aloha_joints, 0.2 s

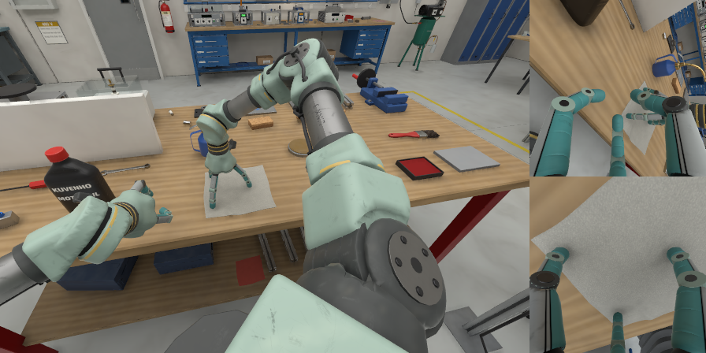R joints -60 126 28 88 -86 64 16, 484 -462 13, 0 0 -100, -96 27 0, 142, tips 0 -82 147, 72 41 146, -71 41 147. L joints 83 -1 -90 100 -164 78 44, 507 -232 118, 54 -54 -64, 45 -45 77, 42, tips 0 29 146, 25 -15 146, -25 -15 146. Torso joints 371. Camera 71 -74 534, 41 -64 -65, -84 -55 0
[1.443, -0.026, -1.573, 1.748, -2.861, 1.357, 0.768, 0.30, 0.000, 0.029, 0.146, 0.025, -0.015, 0.146, -0.025, -0.015, 0.146, -1.052, 2.195, 0.483, 1.544, -1.493, 1.117, 0.281, 1.00, 0.000, -0.082, 0.147, 0.072, 0.041, 0.146, -0.071, 0.041, 0.147, 0.371]

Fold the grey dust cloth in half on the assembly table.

[1.443, -0.027, -1.572, 1.746, -2.860, 1.356, 0.767, 0.30, 0.000, 0.029, 0.147, 0.026, -0.015, 0.146, -0.026, -0.015, 0.146, -1.098, 2.261, 0.518, 1.529, -1.469, 1.097, 0.328, 1.00, 0.000, -0.082, 0.147, 0.069, 0.040, 0.147, -0.071, 0.041, 0.147, 0.370]
